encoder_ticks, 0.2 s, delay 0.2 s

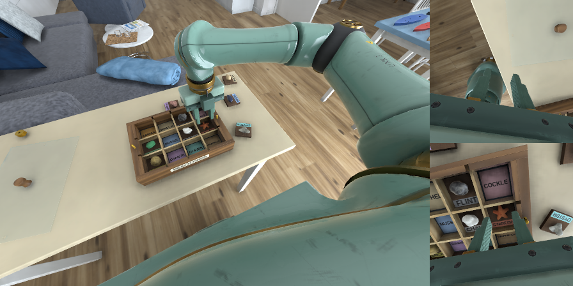R joints 99 34 -86 110 123 -113 110, 480 -118 867, 1 0 -100, 5 -100 0, 37. L joints 142 100 -102 133 -137 148 -147, 320 422 977, 0 -1 -100, 84 -54 0, 36. Torso joints 212. Base. Camera 185 -27 1228, 46 -20 -86, -40 -92 0
3172,2431,1068,3301,3445,764,3304,37,3665,3187,886,3556,493,3732,379,36,212,0,0,2048

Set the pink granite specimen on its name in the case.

3175,2305,1166,3076,3511,626,2811,44,3665,3187,886,3555,493,3732,378,36,212,0,0,2048
